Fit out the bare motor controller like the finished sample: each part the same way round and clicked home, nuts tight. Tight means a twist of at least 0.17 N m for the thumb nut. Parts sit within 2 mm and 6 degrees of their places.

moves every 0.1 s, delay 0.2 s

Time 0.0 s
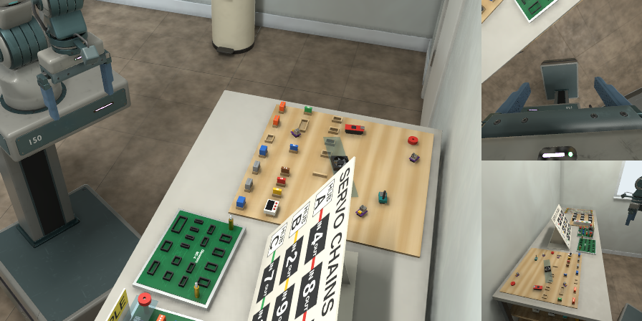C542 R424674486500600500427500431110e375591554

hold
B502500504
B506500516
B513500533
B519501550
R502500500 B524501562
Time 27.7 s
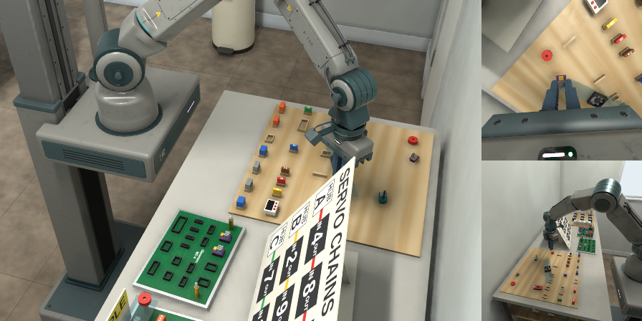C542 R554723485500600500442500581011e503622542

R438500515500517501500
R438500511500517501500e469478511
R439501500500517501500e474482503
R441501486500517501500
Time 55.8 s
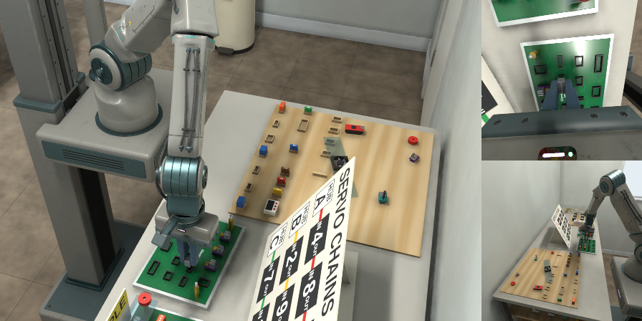C542 R476735438499600501406499534011e478614501

R501508502
R501508502
R502505501
R501502499
R500501498
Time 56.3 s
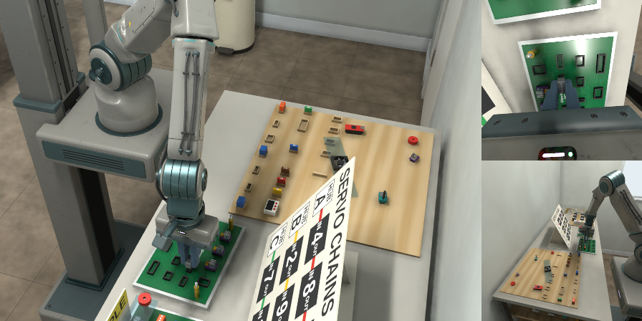C542 R476737439500600501406500534011e478615500

R499502498
R498502499
R499502501
R500503502
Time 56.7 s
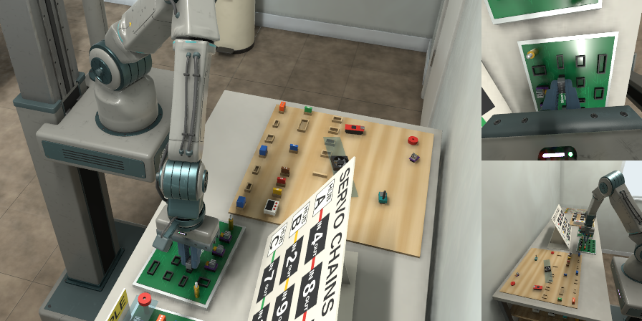C542 R476737439500600501406500534011e478615499

R500504501
R501506500
R501508500
R501511500
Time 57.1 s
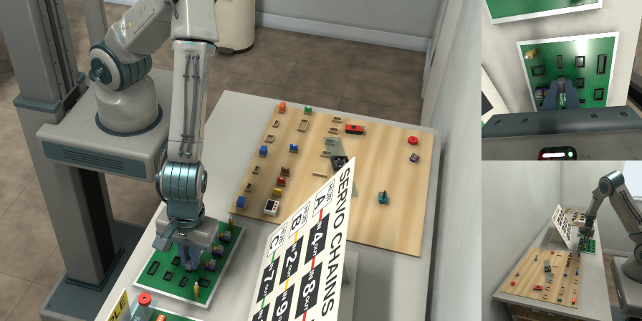C542 R476738439500600500406500534011e478615499

R501511500
hold
hold
R501504500
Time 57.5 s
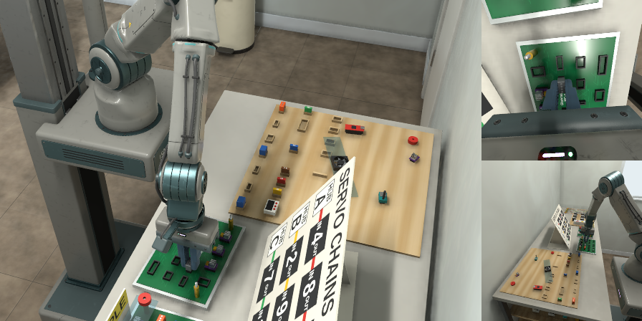C542 R476738439500600500406500534011e478616499

R501499500500500500510
R501498500500500500507
R500498500
hold
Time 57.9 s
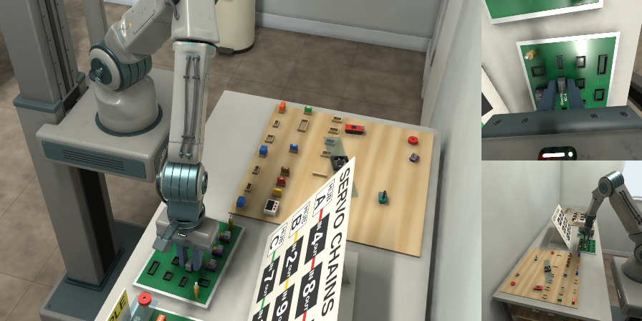C542 R476738439500600500406500534019e478616499

hold
hold
R500494500
R501488500
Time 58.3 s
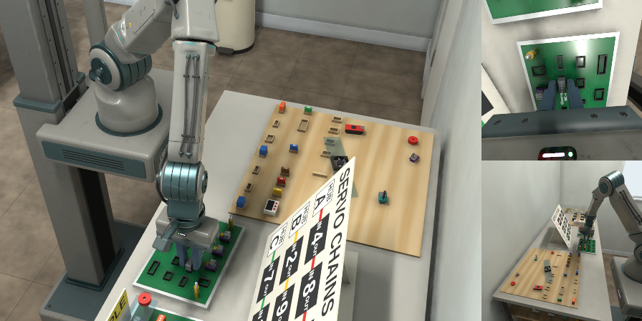C542 R476738439500600500406500534018e478615499

R504476502500498500500
R510468507500494500508e496485522
R523465515499486500500e495482530
R537470524499478499500e495482532
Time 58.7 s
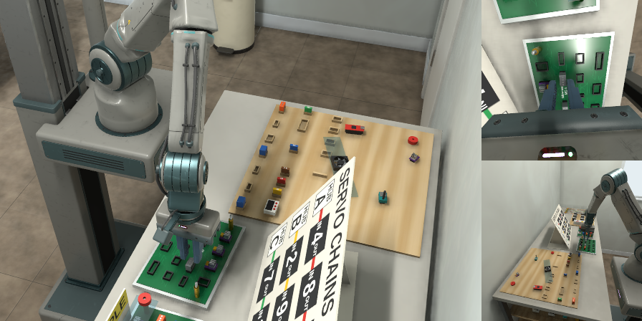C542 R477733439500600500406500533018e477613502

R549481532499472499500
R556491536498468499500
R559498538498466499500
R559500538498466499500
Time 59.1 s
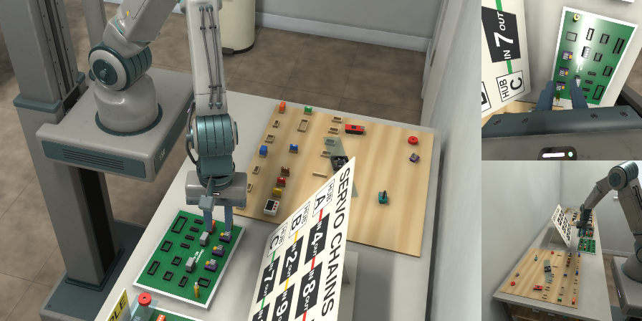C542 R493721450501600499400501499026e475606515

R559500538498466500500
R559500538497465500500
R559500538497465500500
R558500538497466499500
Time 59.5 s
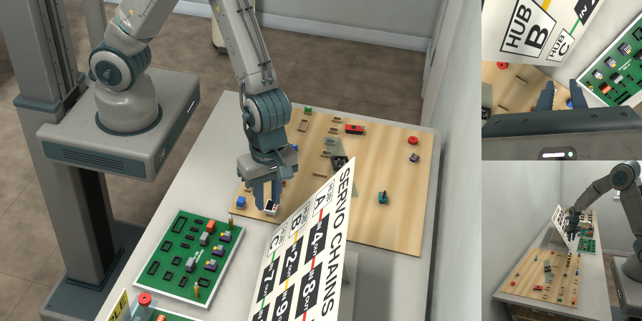C542 R518720466503600497412501452026e478605523

R558500538497466500500
R558500538496466500500
R559500538496466500500
R559500538496466501500
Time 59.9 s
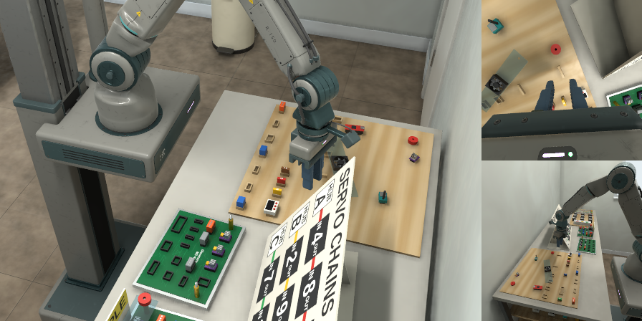C542 R542720481505600494446498416026e484607528

R558500538496466501500
R558500538496466501500
R558501537496466501500
R559505538495466501500
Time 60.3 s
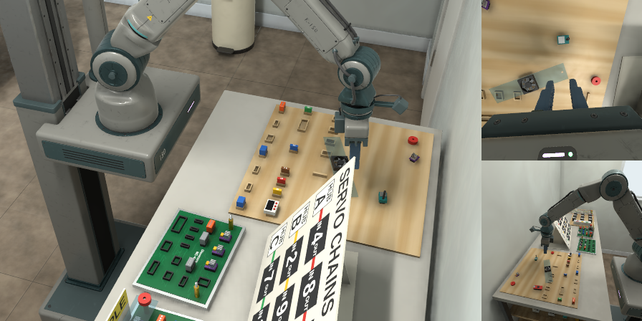C542 R563720495507599492487493401026e493613533

R559514538495466501500
R557521538495467502500
R551525533495471502500
R543525528496475501500
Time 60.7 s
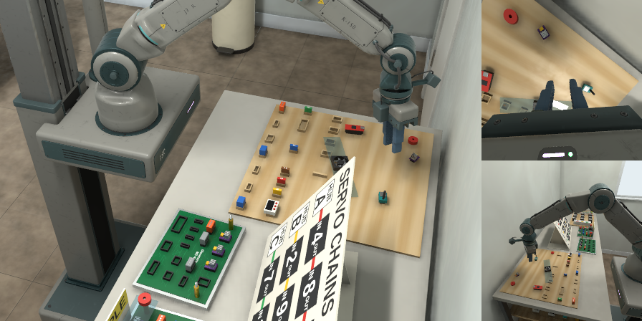C542 R590724513510599489541486410026e505625536

R528518518498483500500
R515510509499491500500
R505503502
hold
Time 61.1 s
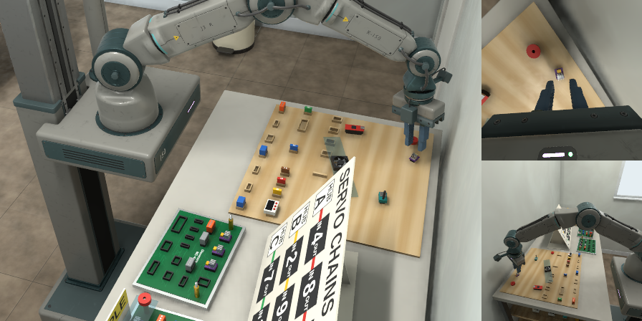C542 R605732523511599488567484427026e516642539

hold
hold
hold
R500504499500498500500
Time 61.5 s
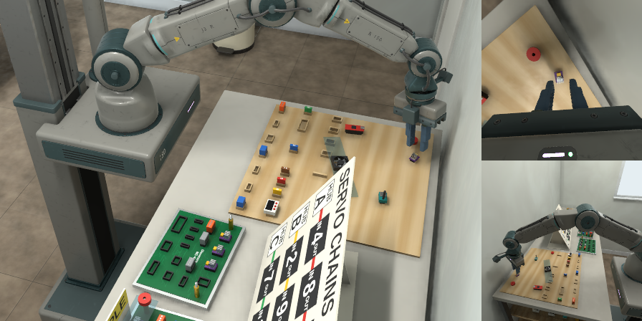C542 R606733524511599488568483428026e517644539

R500508498500496500500
R499514498500496500500
R499516499500497500500
R500514500499498500500e503506504
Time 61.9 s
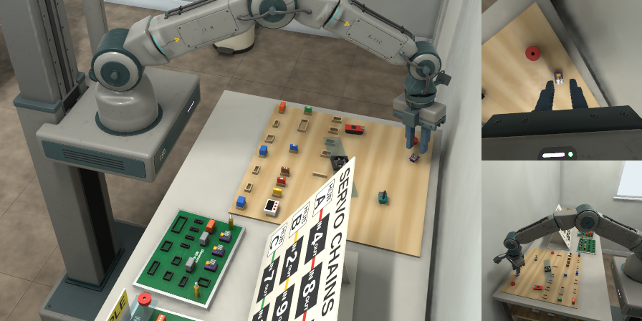C542 R606735523512599488570483430026e517645538

R500510500e502505504
Re501502502
R500502499
R500500499
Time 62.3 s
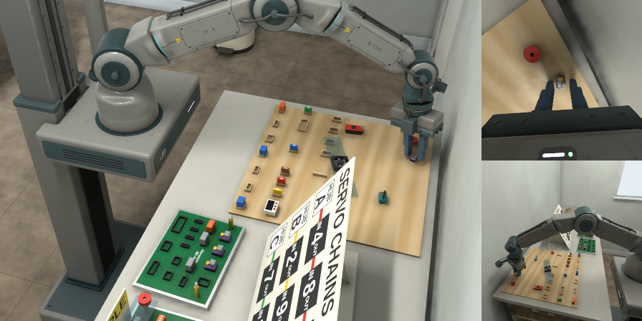C542 R606740523512599488572483432026e519647539

R500500500500500500474
hold
hold
hold
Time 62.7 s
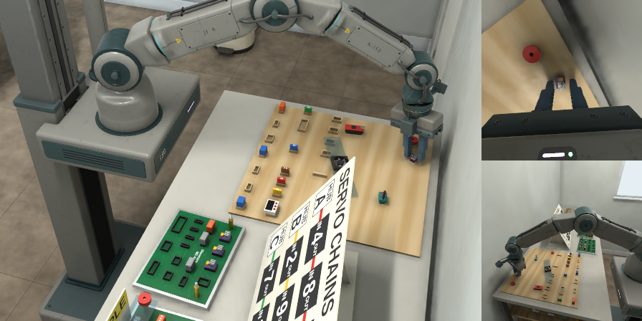C542 R606740523512599488572483432013e519647539

R500501500
hold
hold
R500495500
R499488499
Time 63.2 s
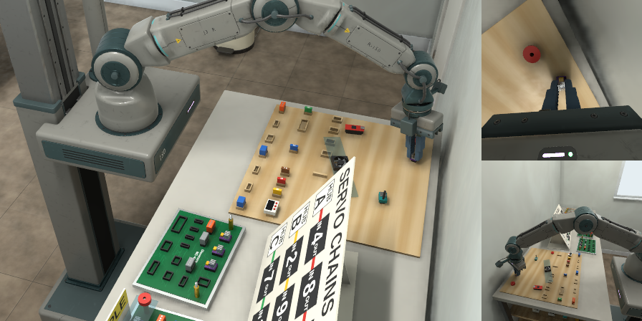C542 R606741523512599488572483432011e519647539

R496476498501503499500
R490467495502508499500
R477463489503519499500
R463468483505530498500
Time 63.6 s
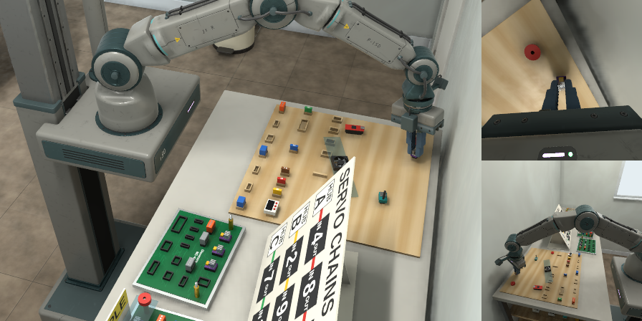C542 R605736523512599488571483431011e517644539

R451480478506540497500
R444490475506545497500
R442498474507548497500
R442499474507548497500e473472504
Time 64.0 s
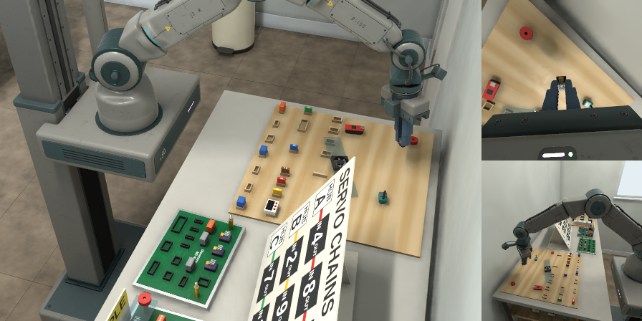C542 R592723516512599490538486409011e507627538

R441500473506548498500
R441500474506548498500
R442500473506549498500
R442500472505549498500
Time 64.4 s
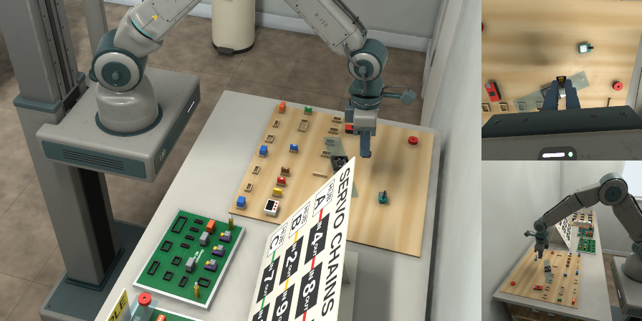C542 R568723506510599491471495405011e495615540

R443500473505548499500
R443500473505548499500
R443499471504548499500
R443500469504548499500
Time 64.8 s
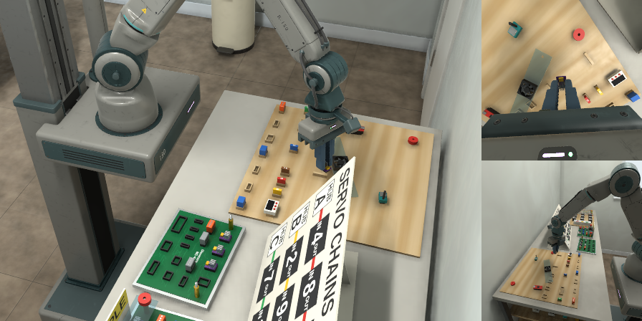C542 R544723494507600493416502446011e486607539

R444500468504548499500
R446500466504549499500
R448500464503549500500
R450500460503548500500e506505487
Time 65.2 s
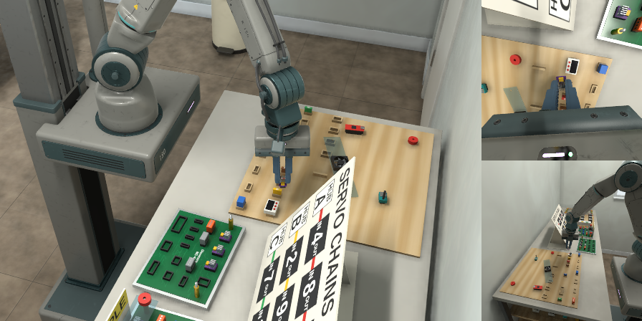C542 R520723482505600495401506513011e479603536

R455500455503548500500
R461500451503548500500
R467501447502548501500
R472503444502548501500
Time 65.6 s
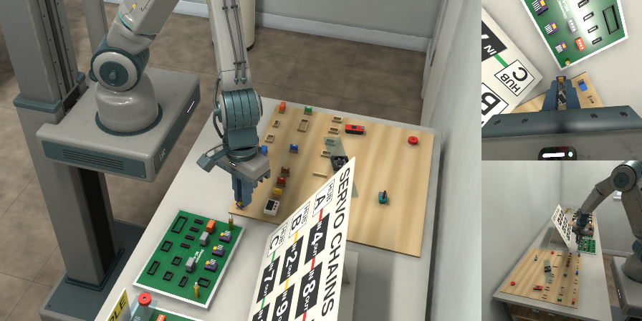C542 R500723466503600497433504574011e481605530

R477510443501547501500
R480517445501544501500
R485522457500534501500
R491523470500523500500
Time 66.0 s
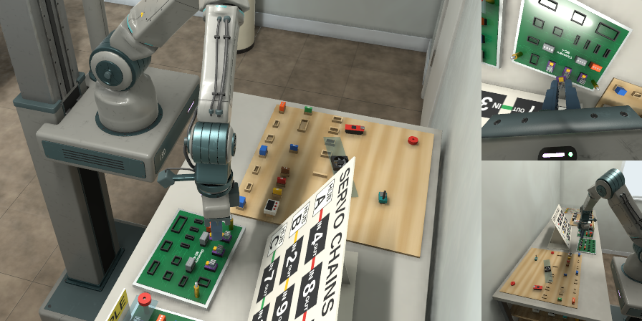C542 R488724443500600500496500600011e490616516

R496517485500512500500
R499510494499505500500
R500504500
hold
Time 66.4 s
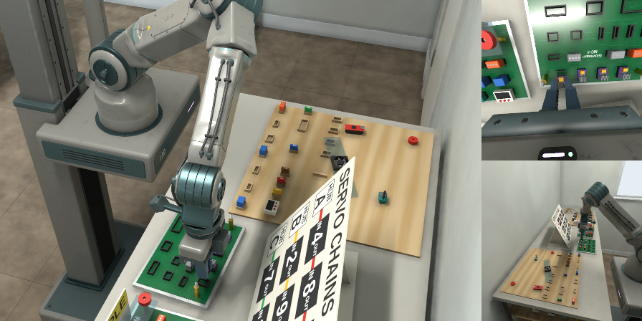C542 R483733429499600501533499594011e496628503

hold
hold
R500505501501500500500
R501509501
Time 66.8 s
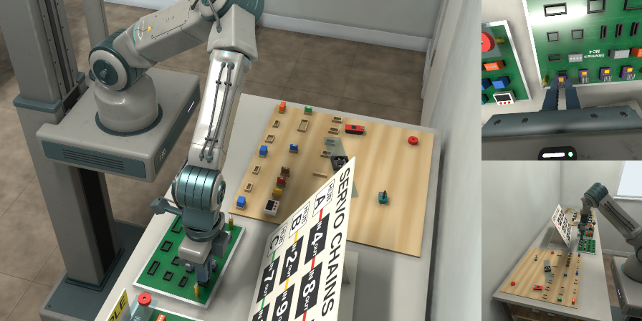C542 R483734429499600500534500594011e496629503

R501508500
R501504499500500499500
R499502500
hold
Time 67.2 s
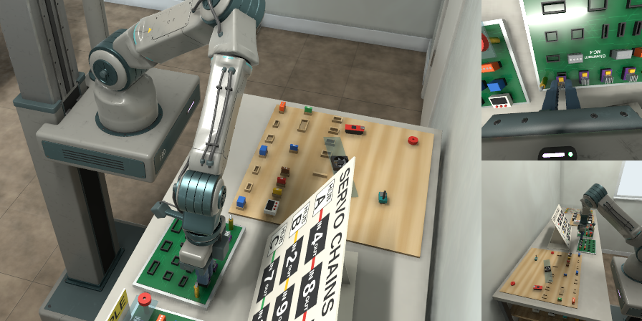C542 R484737429499600501534500594011e496630502

R499501502
R500501502
R502501501
hold
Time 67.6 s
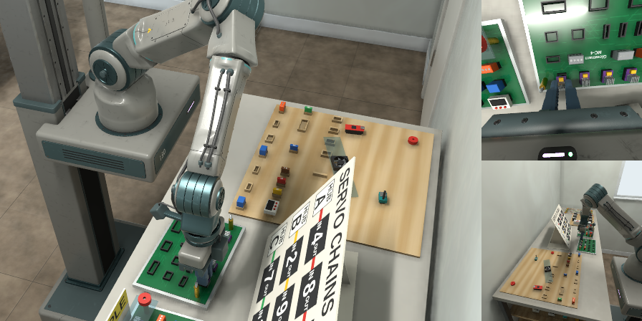C542 R483737429500600501534499594011e496630501

R501503500
R501507499
R500510499
R500513499
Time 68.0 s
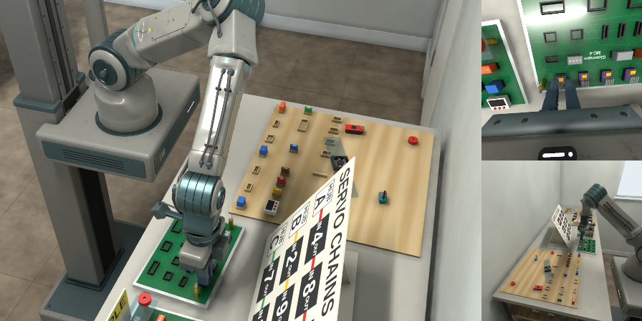C542 R484737430500600501534499594011e496630501

hold
R501513499
hold
hold
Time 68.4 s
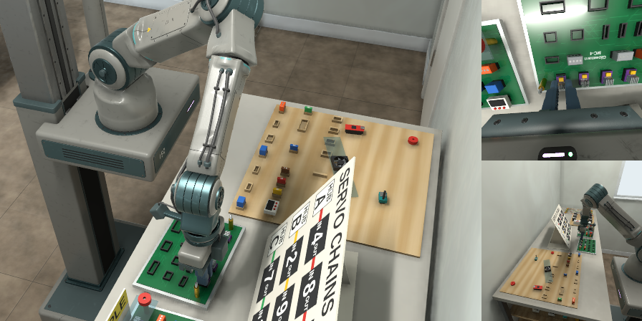C542 R483737430501600500534499594011e496630501

R501504499
R501501499500500501510
R501500499500500500507
hold
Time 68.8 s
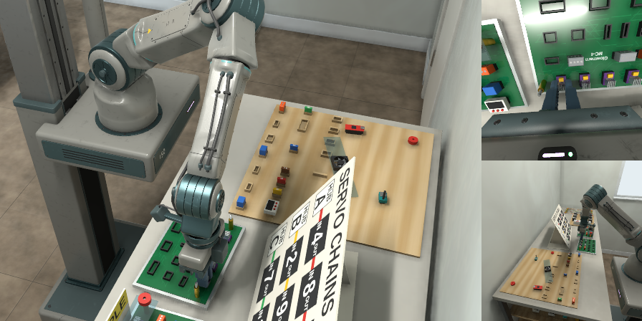C542 R483739430500600501534499594011e496631500

hold
hold
hold
R500495500
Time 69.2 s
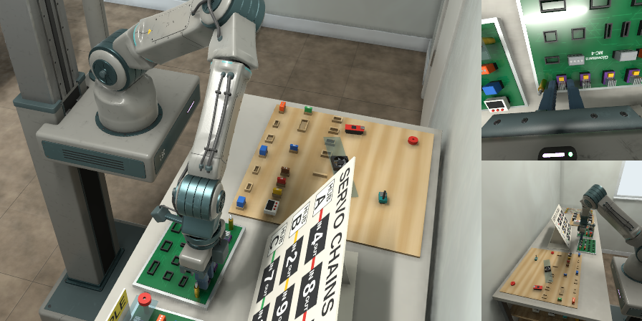C542 R484739429500600501534499594018e496631501

R500488501
R501477505500499500500
R503470511500497500508
R508473525500492500500e497478530
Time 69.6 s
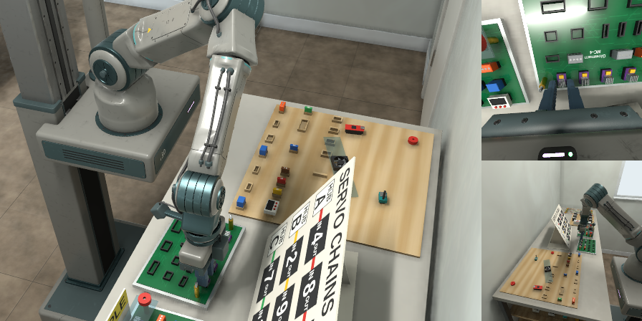C542 R484737429500600501534499594018e496630501

R513482540500487500500
R518492554500482500500
R519497561500480501500
R520500564500479501500
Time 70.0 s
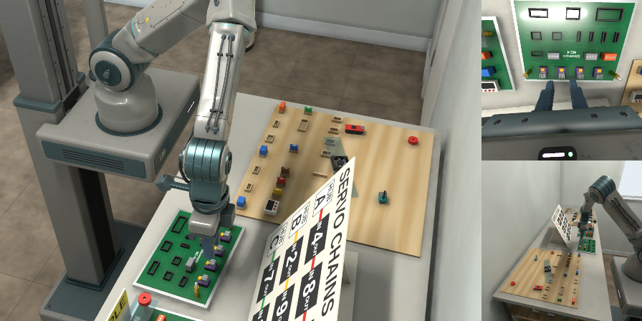C542 R488726442501600500521500598026e494621513

R520500564500479500500
R520500564501479500500
R520500564501479500500
R521500564501480500500
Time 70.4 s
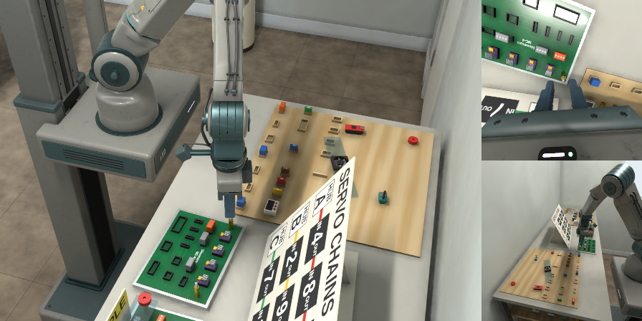C542 R496726468500600500490500600026e488610532

R520500564500480500500
R520500564500479500500
R520500565501479500500e480492531
R520500565501479500500
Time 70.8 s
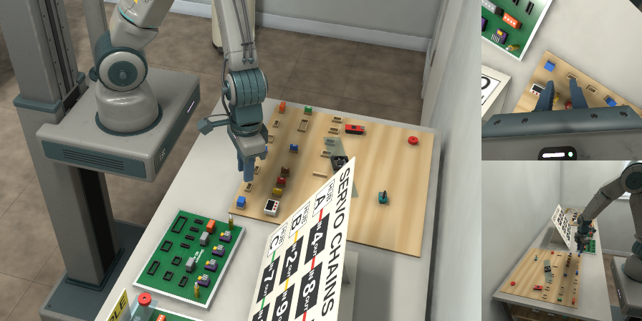C542 R504726495500600500462500592026e479603547

R521499564501479500500
R521499564501480500500
R521500564501480500500
R520502565500479500500
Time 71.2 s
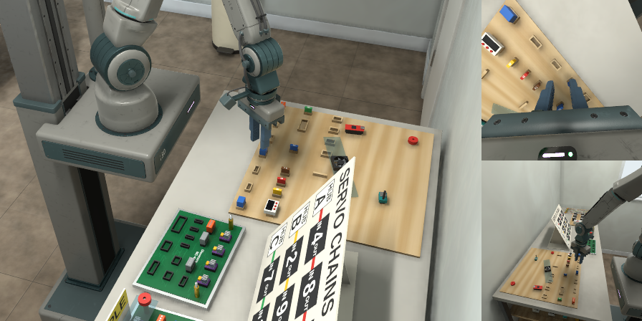C542 R512726521500600500436500576026e471600559

R520504565500479500500
R520508564500479499500
R520511562501480500500
R517511556501482500500
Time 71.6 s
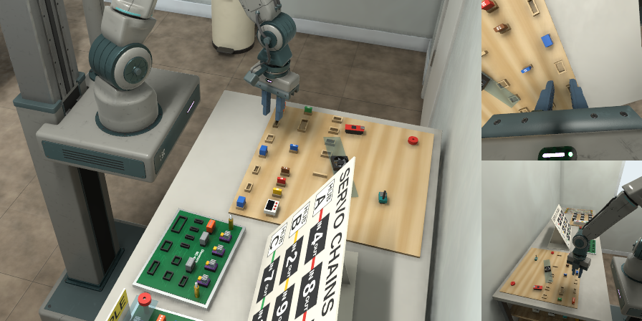C542 R521727548500600500416500554026e468601569

R515510548501485500500
R510506531501490499500
R505503516501494499500
R502501505
